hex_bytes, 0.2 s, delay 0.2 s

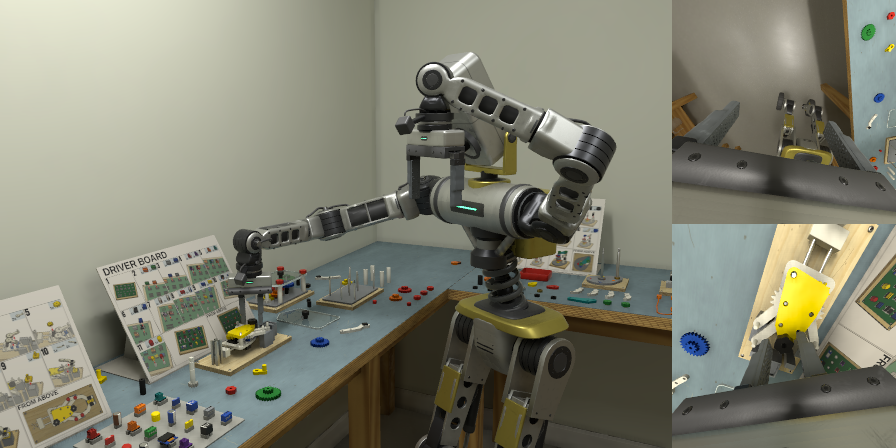R -234 546 1552, 0 100 0, -100 0 -10, 33. L 178 167 1129, 0 100 0, -50 0 87, 110. Base. Camera 629, 0 19 98, 100 2 0

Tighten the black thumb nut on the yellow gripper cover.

8008008008007FE687B3E800800800800800800000800800800
